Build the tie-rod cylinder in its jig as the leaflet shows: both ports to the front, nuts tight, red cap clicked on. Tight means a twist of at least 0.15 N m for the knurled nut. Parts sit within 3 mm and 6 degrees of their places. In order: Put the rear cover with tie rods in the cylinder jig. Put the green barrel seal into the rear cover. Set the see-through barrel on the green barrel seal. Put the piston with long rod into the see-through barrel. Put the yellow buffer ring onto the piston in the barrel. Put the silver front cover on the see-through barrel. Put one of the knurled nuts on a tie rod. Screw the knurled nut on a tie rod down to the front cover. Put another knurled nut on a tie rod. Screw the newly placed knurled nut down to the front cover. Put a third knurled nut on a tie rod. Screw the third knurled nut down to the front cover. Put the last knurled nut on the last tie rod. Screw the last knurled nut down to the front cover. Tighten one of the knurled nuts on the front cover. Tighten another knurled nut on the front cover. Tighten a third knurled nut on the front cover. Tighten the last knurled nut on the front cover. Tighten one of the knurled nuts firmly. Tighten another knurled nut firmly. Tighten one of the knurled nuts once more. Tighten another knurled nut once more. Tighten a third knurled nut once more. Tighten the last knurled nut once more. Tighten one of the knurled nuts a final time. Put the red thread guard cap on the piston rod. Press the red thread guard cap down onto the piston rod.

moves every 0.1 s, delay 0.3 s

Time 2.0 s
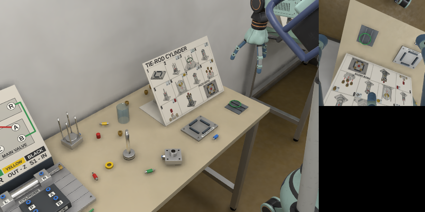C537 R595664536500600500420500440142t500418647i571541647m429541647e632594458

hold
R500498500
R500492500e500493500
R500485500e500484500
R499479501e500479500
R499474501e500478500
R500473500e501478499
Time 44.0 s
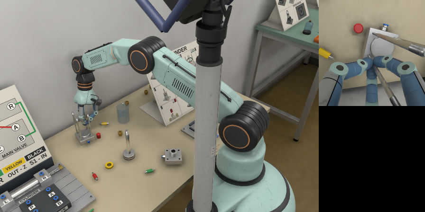C537 R418717500494596473405486471001t500493646i510506646m494503646e487622471

R500494500i486491491m512493492
R500494499t500512493i484490489m514492490
Rt500514493i483489488m516491489
R500497500t500514492i482488487m517491488
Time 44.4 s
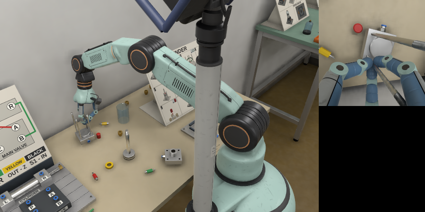C537 R418715500494596473405486471001t500493646i510506646m494503646e487621470

R501497501
Rm516494489
R501497500
R501494500499500500500m516496490
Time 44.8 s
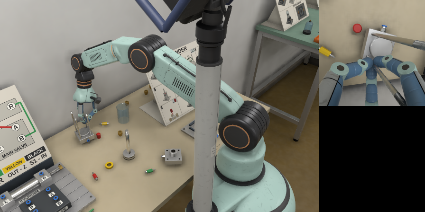C537 R417714499494596473405486471000t500494646i510506646m495501645e488621470

R502489500
R508486499499499500500
R514484498
R521485497499499500500i482487486m516497491
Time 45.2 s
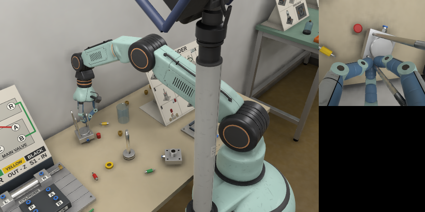C537 R418712500494596473405486472000t500494646i510506646m495501645e488619470

R527488496499498500500
R532491496499498500500
R534493496499498500500
R535495496499498500500
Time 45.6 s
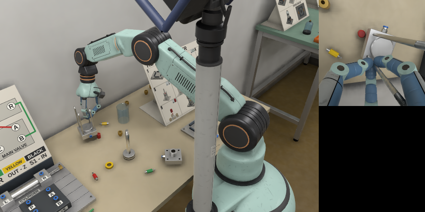C537 R425707498494596472406486470000t500494646i510506646m495501645e494609469

R535497496499498499500t501513493i482486486m516498491
R535499496499498499500
R535499496499498500500
R535498497499498500500
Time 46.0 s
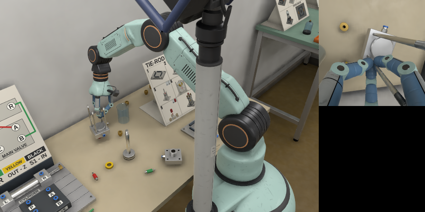C537 R440704497494596472407485468000t500494646i510506646m495502645e502598468

R535498497498498500500
R535499498498498499500
R535499499499498499500t501512493i480486485m516498492
R534499500499498500500
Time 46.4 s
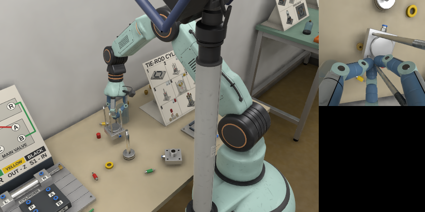C537 R455704495495596471408485465000t500495646i511506647m495502645e510590467

R534499502499498500500
R535499503499498499500
R534499503499498499500
R534498504499498500500
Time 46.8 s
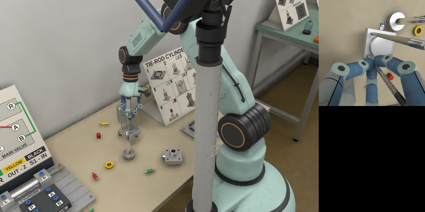C537 R470705495496595470409484463000t500495646i511506647m495503645e517585467

R534498505499498500500
R534498506t501511493m515499492
R534499506499498499500
R533499507499498499500t501511493i479487484
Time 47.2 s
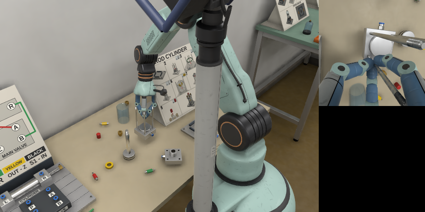C537 R485705496496595469410484460000t500495646i511505647m495503645e524582467

R533499508499498499500t501511494
R534499510499498500500t501511494i478488484m515498492
R534499511499498500500t501510494
R534498511499498499500t502510494m515497492
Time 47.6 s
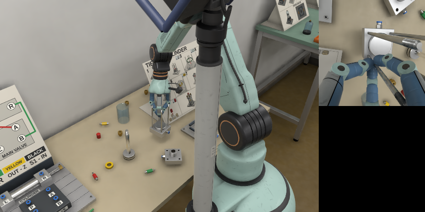C537 R500705499497595469411484458000t500495645i511505647m496504645e531580469

R532498511499498499500t502509495i476491484m514496492
R532499511499498499500t502505497i476499486m515489489
R532500512499498499500t500507496i483499492m513484488
R532502513500498499500t500507496
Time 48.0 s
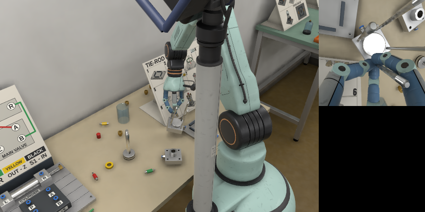C537 R515704504498595468412483456000t500500643i509496643m497509646e537579471

R532503513500498500500
R529503512500498500500
R526503511
R521505509500499499500
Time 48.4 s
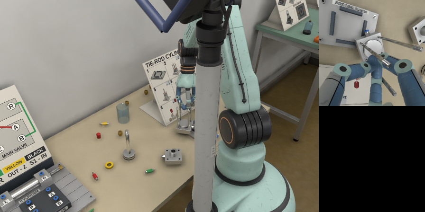C537 R530705510499594467413482453000t500500643i510496644m500510645e543580475

R516507507
R510508504500499500500
R506507502500499500500
R502504501
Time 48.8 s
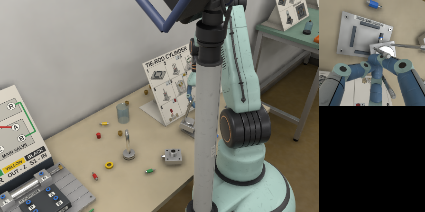C537 R539706513500594466414483452000t500500643i510496644m500510645e547582478

hold
R500500500
hold
hold
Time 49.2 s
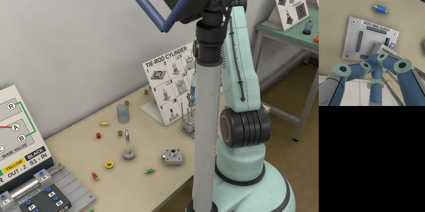C537 R541709514500594466415482451000t500500643i510496644m500510645e547583480

hold
R500500503m511484489
R500500506t500506496i484498492m511486490
R497500506500502500500t500499499i490501495m505490493
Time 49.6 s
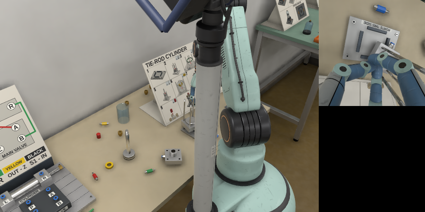C537 R542709514500594466414483451000t500500643i510496644m500510645e547583480

R494501503500505500500t500486502i502508500m492497499
R492501500501507500500t500478504i511513503m482503502
R492500497501507500500t500479504i511514503m481504502
R491500496501507500500i507511502m486504502
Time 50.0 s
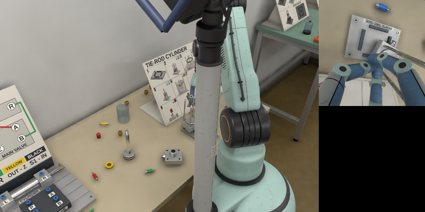C537 R540709516499594466413483454000t500497642i511495643m499509644e547584481

R491500496501508499500i503506501
R492501496501508499500
R493503497500507500500
R495504498500506501500
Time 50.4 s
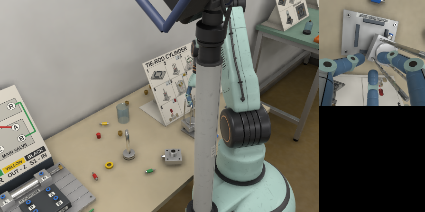C537 R537709515496595468409484463029t500477646i520510646m481512646e546583479

R497505498500506500500
R498505499500506500500
R499506499500505500500
hold
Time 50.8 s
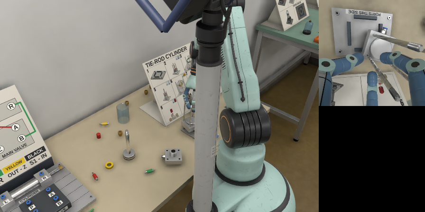C537 R534710514493595469405484472031t500477646i520512647m480512646e546584479

hold
hold
R500500501500501500500
R500500502t500504500i496498500m503497500
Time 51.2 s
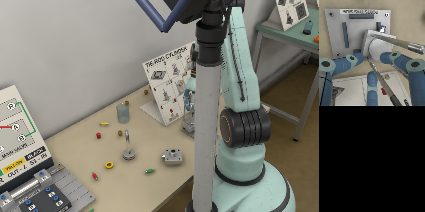C537 R534712514492595469404484478031t500477646i520512647m480512646e546584480

R500500502
Ri495498500m504497500
Rt500504500i495497500m504498500
Ri496497500m504498500
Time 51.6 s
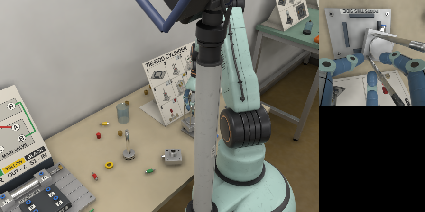C537 R534712514491595469404484479026t500479646i518510647m482511646e546584480

Rt500504501i495497500m504498500
Rt500504501i495497500m504498500
Rt500504500i495497500m504498500
Rt500506500i495497500m504498500
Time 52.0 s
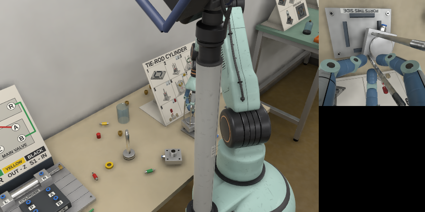C537 R534712514491595469404484479016t500483646i513507647m486508646e546584480

Rt500506500i499500499m504497500
Rt500505500i500500499m504497500
Rt500506500m504497500
Rt500500499m505498500
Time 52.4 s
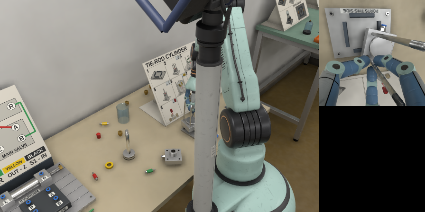C537 R534712514491595469404484479006t500490647i510506648m490506647e546584480

Rt500503498i494497497m504498498
Rt500508496i488493494m509495494
R501498500t500510495i487492492m510494492
R502495500499499501500i488493493
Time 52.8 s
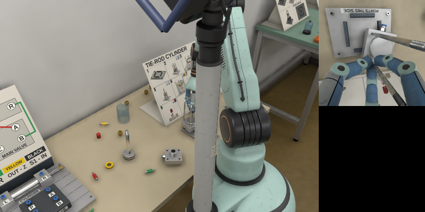C537 R534712514491595469404484479003t500491647i511506647m493504648e546584480

R504494501498495501500i487492492m511495493
R506496501499492500500t500510494i486491491m512496493
R508498501500490500500t500511494i484490490m513496492
R509497501499489500500i483489489m514495492
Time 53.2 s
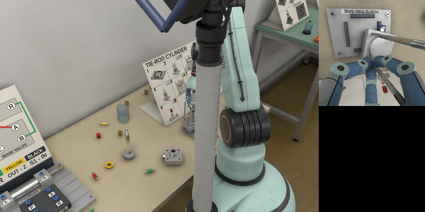C537 R535711514492594468405483474000t500493646i510506647m494502645e547584480

R510497501499488500500t500511494
R510499501499488500500i484489490m514496492
R508500500499491500500
R505501500499494500500
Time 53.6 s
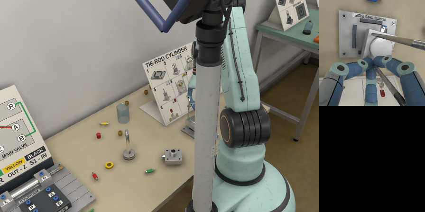C537 R539710515497594467410483461000t500494646i509506647m494502645e547584480

hold
hold
hold
R501501500500501500500
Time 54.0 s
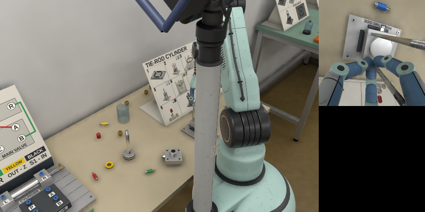C537 R541711515500594466414483452000t500494646i510506647m494502645e547585481

R501503500500502499500i484489489m514497492
R501504500
R501504500
R500505500
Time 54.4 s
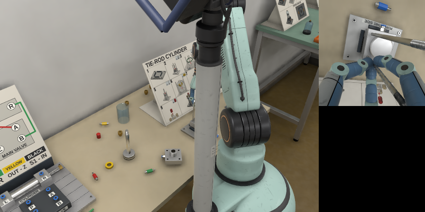C537 R541712515500594466413483453000t500494646i510506647m494502645e547585482

R500504500
hold
Ri484488488m514498492
R500500500
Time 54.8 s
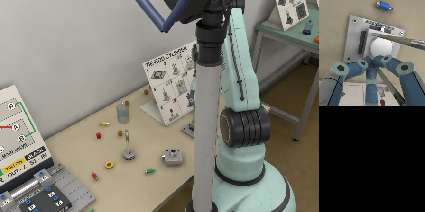C537 R541714515500594466413484454000t500494646i510506647m494502645e547586483

hold
R500501500t500508496i487491492m510498495
R500500500t500503499i495497498m504499499
R500499500t500499500i501500500m499501500
R500498499t500497500i503501500m497502500
R500496498t500495499i504502499m496503499
R500490498t500486499i510506499m489507500
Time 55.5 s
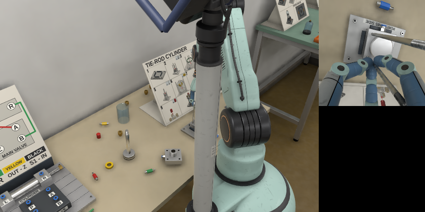C537 R541714515500594466413484454002t500493647i511506648m493503646e547586483

R500484499t500488500i506504500m489507501
R500478500t500492501m493505501
R500474501t500498501
R500473500
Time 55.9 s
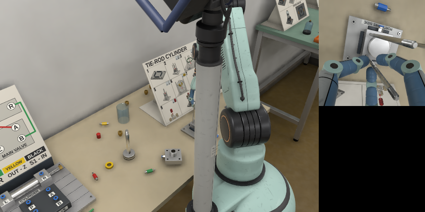C537 R541710514500594466413484454022t500481646i518510647m484508646e547584480

R500474500
R500474500
R501474500500500501500t500494500i505503500m495503501
R503478502501501500500t500482500i515509500m485509501
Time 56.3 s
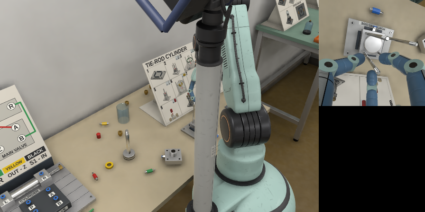C537 R541699514500594466413484454026t500479647i519511647m482510646e548579474

R506485505t500476499i520512499m479512500
R513496510502502499500t500482500
R521507516504503499500
R529515521506504499500i504502500
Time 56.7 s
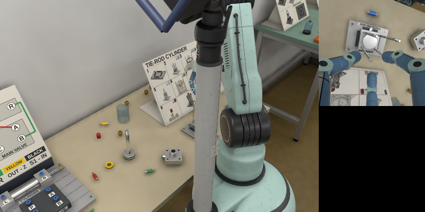C537 R543689515500595467412484454056t500463647i530518647m470518647e550575469

R533520524507505499500
R535523526508505498500
R537524527508505498500
R538525527509506498500
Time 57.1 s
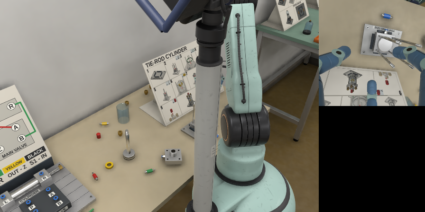C537 R554695524499597475410488459076t500454647i539523646m460523646e554578474

R537525527509506499500
R537525526509506499500
R536525527509505499500
R532522524508505499500
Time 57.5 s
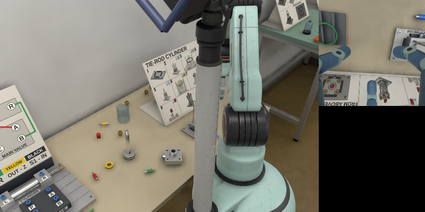C537 R570706536499599486406494466076t500454647i540523647m460523646e562584482

R528519520507505499500
R520513515505503499500
R513508510503502499500
R506504505
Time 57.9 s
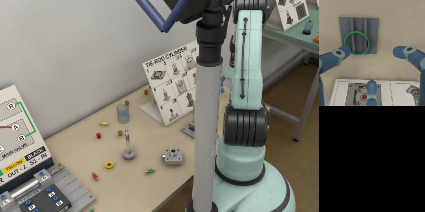C537 R585715546499600497404498473076t500454647i540523647m460523646e569592488

hold
R500500500501500500500
hold
hold
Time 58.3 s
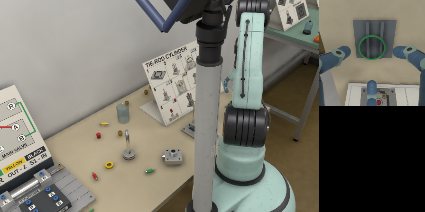C537 R588717549500600499403500474076t500454647i540523647m460523646e571594490

R499508500
R499516500
R499521501
R500522501
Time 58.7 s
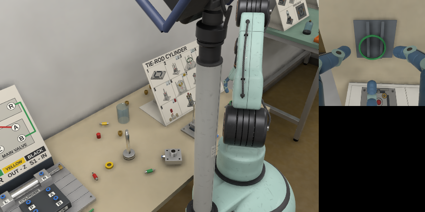C537 R588719549500600500403500474076t500454647i540523647m460523646e571594490

R500518500
R500512499
R500506499
R500502500
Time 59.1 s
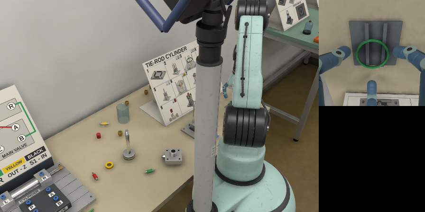C537 R588727549500600500403500474076t500454647i540523647m460523646e572599494

hold
Rt500505499i496497500m504498500
hold
Rt500505500i496497500m504498500
Rt500505500i496498500m504498500
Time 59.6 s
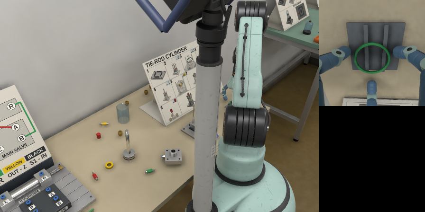C537 R588729549500600500403500474076t500454647i540523647m460523646e572600495

Rt500504500i495498500m504497500
Rt500505500i495498500m504497500
Rt500499500i500499500m504497500
Rt500499500i501500500m504498500
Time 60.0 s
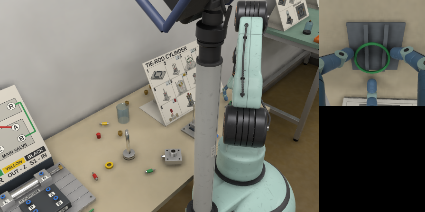C537 R588729549500600500403500474064t500461646i535520647m465520647e572600495

Rm504498500
Rm504498500
Rm504498500
Rm504498500
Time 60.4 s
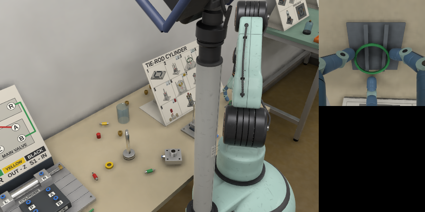C537 R588729549500600500403500474059t500461647i534520647m470517646e572600495

Rm504498500
Rm504498500
Rm504498500
Rm504498500
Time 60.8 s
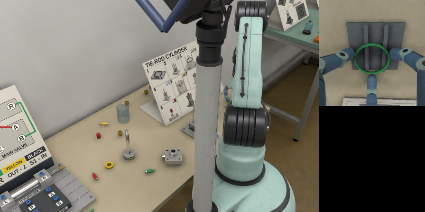C537 R588729549500600500403500474056t500461647i534520647m474515646e572600495

Rt500501500i499499500m501500500
R500499500t500505499i494496498m504497498
R499492500t500506499i492495498m506496497
R497483499t500506499
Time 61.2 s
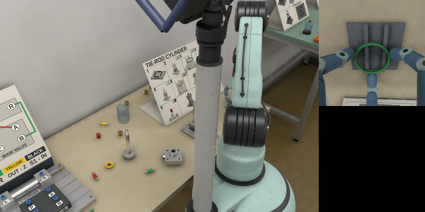C537 R588729549500600500403500474054t500460647i534520647m478513647e572600495

R492472494t500506499m506497498
R486464488
R481458484i493495499
R479456481
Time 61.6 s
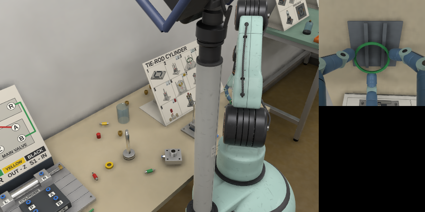C537 R587724549500600500403500474051t500462647i533519646m479512646e571595491

R477456478
R475458476
R472462475
R468466472
